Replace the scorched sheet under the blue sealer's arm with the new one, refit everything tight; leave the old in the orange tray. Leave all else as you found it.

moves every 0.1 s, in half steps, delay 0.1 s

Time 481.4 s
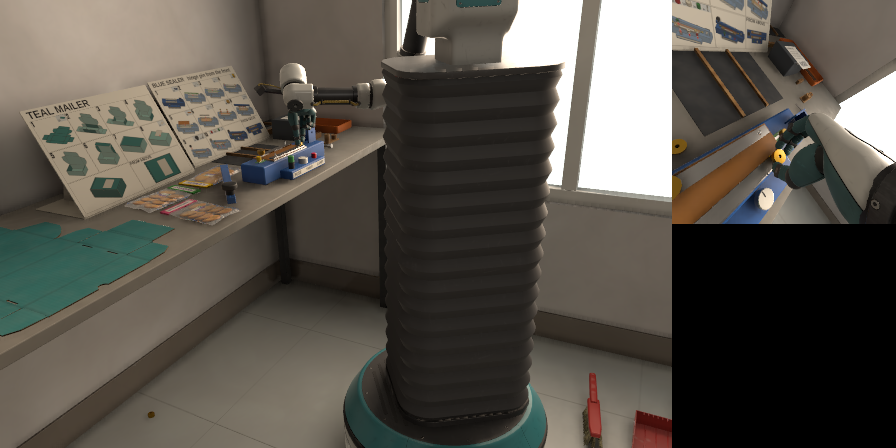C523 R466605667500600500513500599019t514529624i524564625m506563625r490541557l478541551e543563635

hold
R500496498500456500500t501498500i500502500m500502500
R500496498500412500500t501495500i500505500m500505500r500498503l501499503
R502498500500388500500t500496500r500499506
R502496500500384500500l501499506
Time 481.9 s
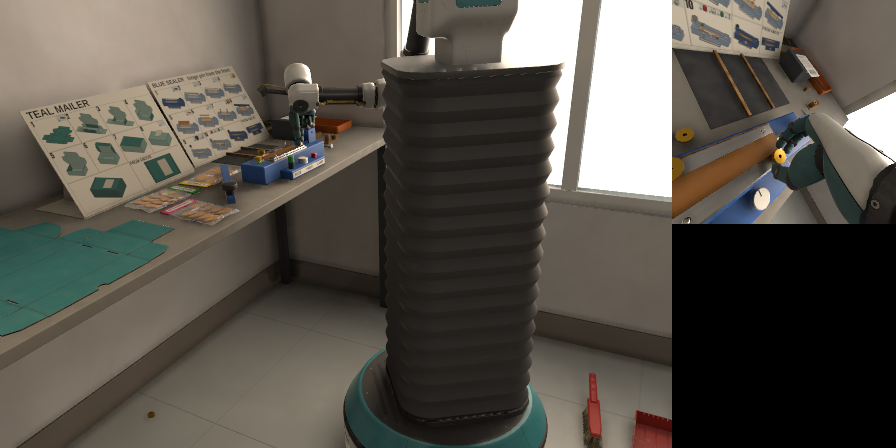C523 R466605667500600500477500597026t515526624i524567625m506567625r491540558l478540553e555561642

R500496498500382500500r500500503
R500496496500382502500r500500502
R499496494498382502500r500500502l500500502
R501496494498386502500l500500502
R498494496498402502500r500500502
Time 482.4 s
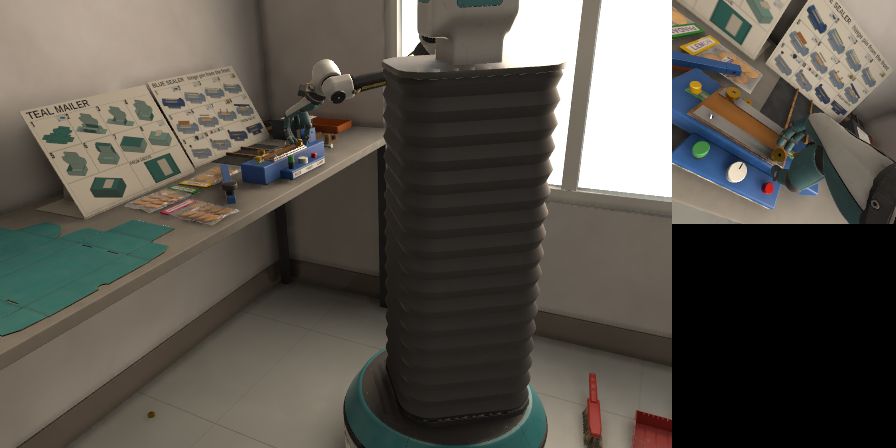C523 R466605667501600501406500534029t515525624i524569625m506569625r491540564l479539558e568540670

R498496496498418502500
R498496496500426500500
R498496498500432500500
R498496500500436500500
R498496500498440500500
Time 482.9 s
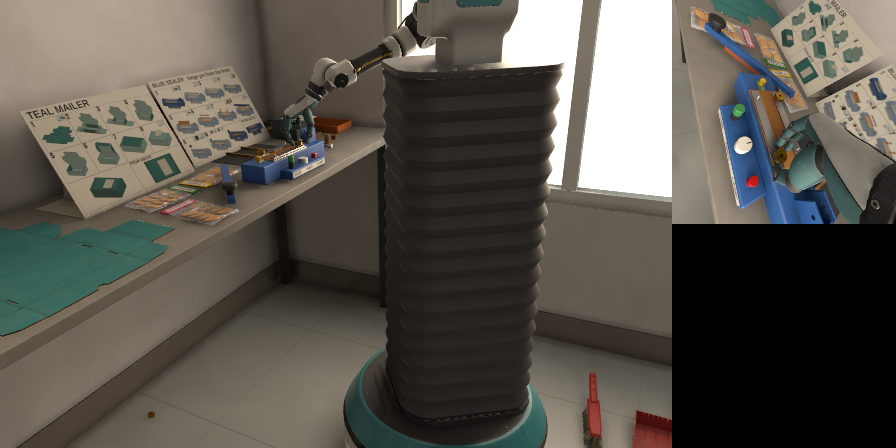C523 R466605667500600501406500467029t515525624i524569625m506569625r491540565l479539560e561524683

R500494498498442500500
R500494496500438500500
R498494496500432500500
R498496496498428500500
R498496496498420500500
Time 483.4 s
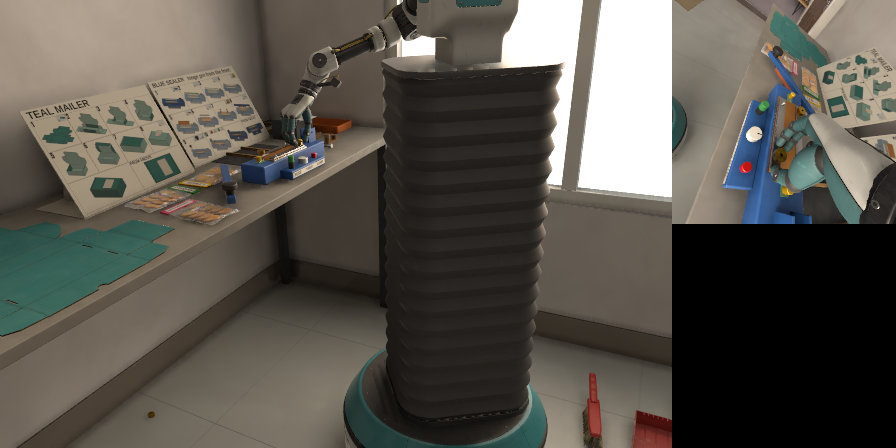C523 R466605667500600501436500423030t515525624i524569625m506569625r491540565l479539560e552525682

R500496496500410500500
R500496496500400500500t500504500i500496500m500495500
R500498498500394498500
R500498496500420498500i500496500m500495500
R500496496502498498500t500503500i500496500m500496500
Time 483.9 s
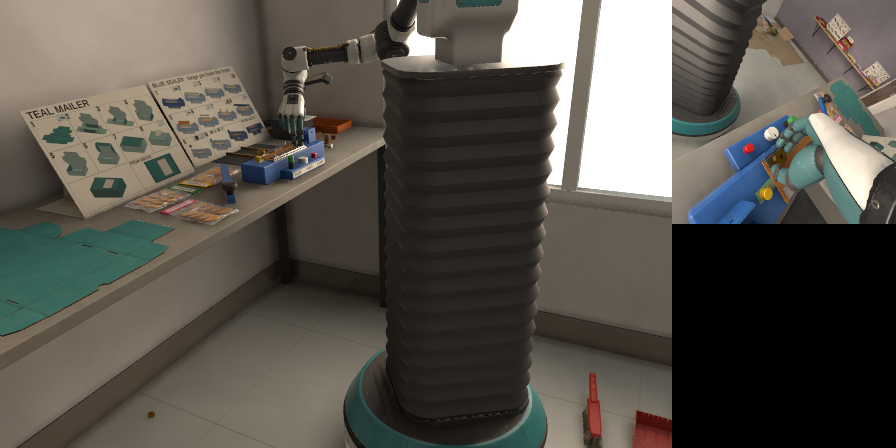C523 R466605667499600499511499401023t515528624i524566625m506565625r491540565l479539560e533539668

R504498500502570498500
R506496501500600498500t500501500i499500500m500499499
R506496499500602500500t501513496i499494498m500493497r499501499l500500498
R502496498500592500500t503525491i498488496m500487494r500500497
R500498498500582500500t503529488i498485495m499484493l501500497
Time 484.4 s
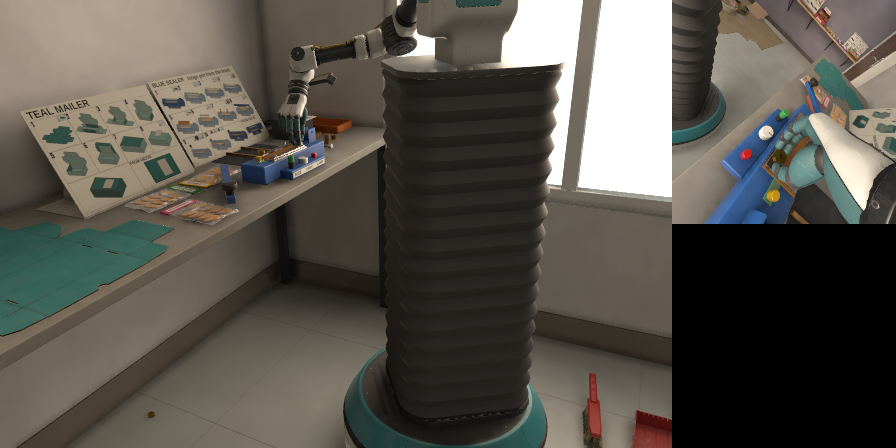C523 R466605667500600500455500411015t515532623i523562625m506563625r490540565l479539559e550527681

R498498498500576500500t503525490i498488496r500500497
R498498498502568502500t503523491r500500497l501501498
R498498500502564502500t502520493i498490497r500500497l500500498
R498498500500560502500t501517494i499491497m500488495r500500497l500500498
R500498500500560502500t499513496i499493498m500490496r500500497l500500498
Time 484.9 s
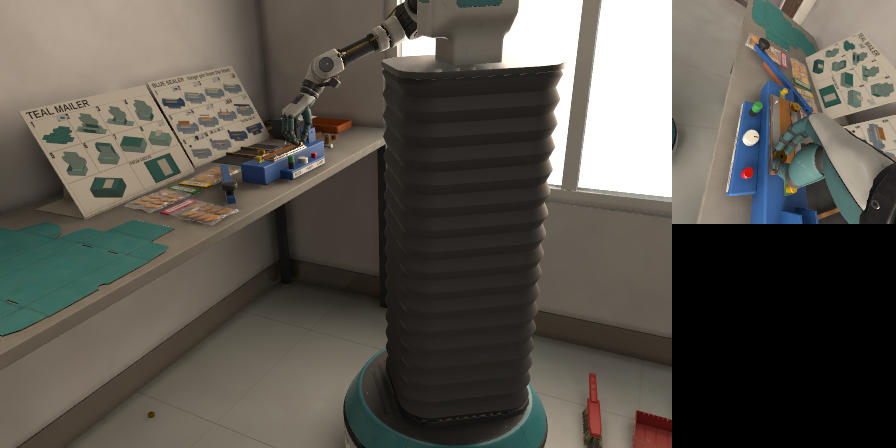C523 R466605667501600500415501448012t517534623i523561625m505562625r490540561l479540555e558522684

R500498498500562502500t498509497i499495498m500492497l500501498
R500500498502566502500t498506498i499496499m500493497r500501498l500501498
R500500500502568502500t498505499i500497499m500494498l500501498
R500500500502578500500i500497499m500493497
R500500500500596500500t499508498i499496499m500492497r499501499l500501499
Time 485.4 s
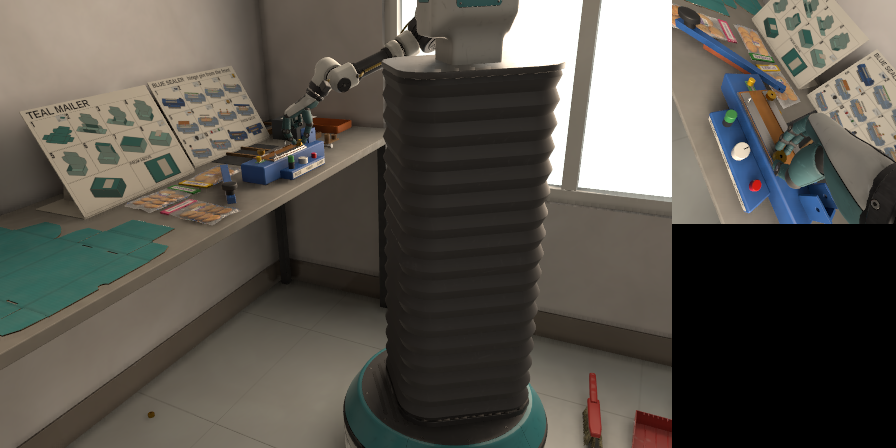C523 R466605666500600500400500505014t516533624i524561625m506563626r491541557l478541552e568536674

R500500500502610500500l500501499
R502500500502616500500t499508498i499497499r499501499
R502500500502616498500t498507498r500502499
R502500500500614498500t498506498i500498499m500493497
R502500500500616498500t499503499i500499500m500497499r500501500
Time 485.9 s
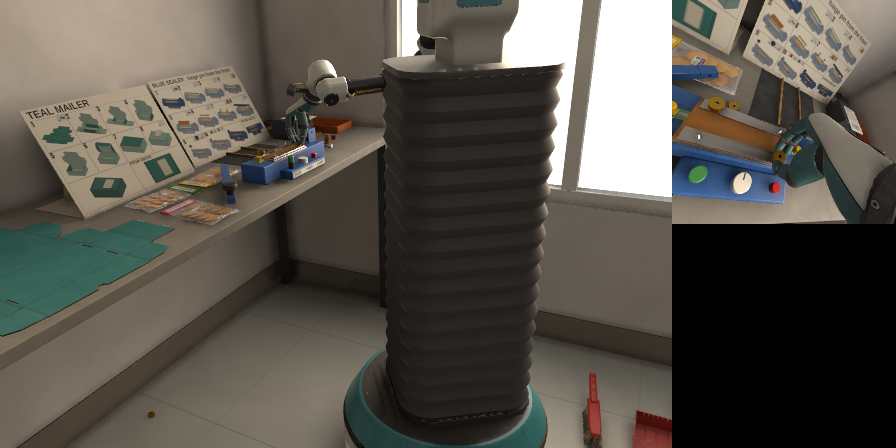C523 R466605667499600500445500584014t515532624i523561625m506561625r490542556l478542551e559559646

R502502498500616496500t501501500i500500501m500502501r500499500
R502500496502568496500t501499500i500503500m500505501
R498498496502484498500t502497500i499504500m500507501r500499500
R500498500500416500500t502494500i500506500m500508500r500498502l500499502
R502496500500390500500t501494500i500506500m500505500r500499504l500499503
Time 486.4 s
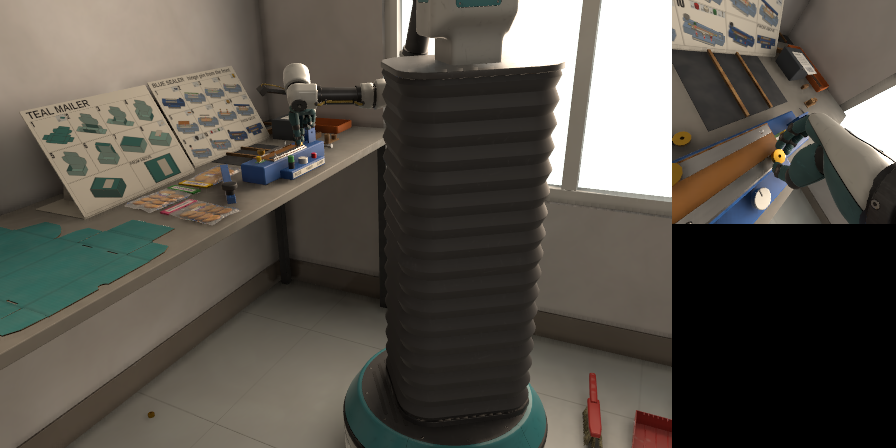C523 R466605667500600500486500599021t515529624i523565625m506566626r490542556l478542551e553562640

R504496498500382500500t500496500r500499508l501498506
R500496496500382500500t499499500i500501500l500499504
R499496494500382500500l500500503
R497496494498384502500r500500502l500500502
R496496496498394502500r500500502
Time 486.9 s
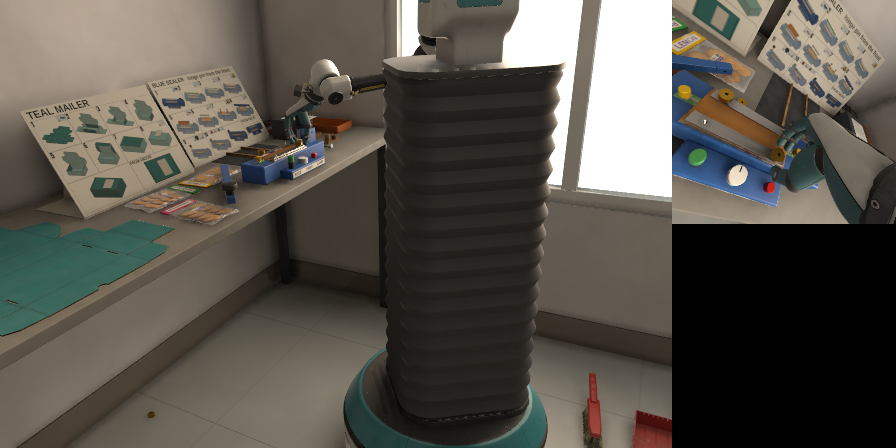C523 R467605667501600501409500542030t515524624i524569625m506569626r490540564l478540557e569543668

R496494496498412502500
R498494496498422502500l500500501
R498496498498430500500
R498496498500434500500
R498496498500438500500
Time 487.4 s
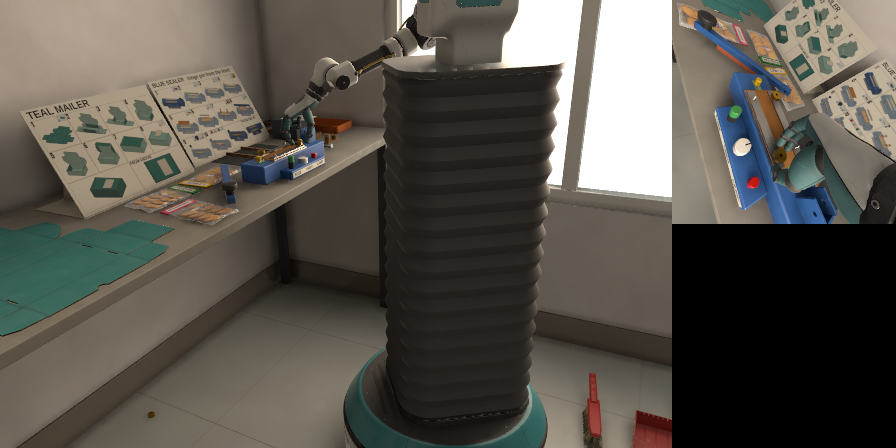C523 R466605667500600500404500473030t515524624i524569625m506569626r490540566l478540559e562525682

R498496498500440500500l501499501
R498494498498440500500
R498494498498434500500
R498494498498430500500
R500496496498426500500
